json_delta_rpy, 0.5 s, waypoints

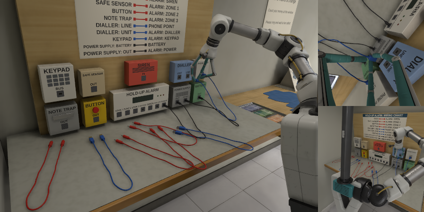R 662 -195 188, 34 -4 -94, 94 -11 34, 17, tips 0 -19 167, 11 5 201, -12 6 201. Base. Camera -26 717 495, 67 -63 -39, -67 -74 5

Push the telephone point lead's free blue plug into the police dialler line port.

{"arm": {"position": {"x": 17.1, "y": -3.6, "z": 6.7}, "rotation": {"roll": -0.2, "pitch": -0.4, "yaw": -1.7}, "grip": 0.01, "thumb": {"thumb_x": 0.0, "thumb_y": 0.3, "thumb_z": 0.2}, "index": {"index_x": -14.8, "index_y": -1.2, "index_z": -4.3}, "middle": {"middle_x": 13.8, "middle_y": -1.6, "middle_z": -4.0}}, "base": {"forward": 0.0, "left": 0.1, "turn_left": 0.0}}
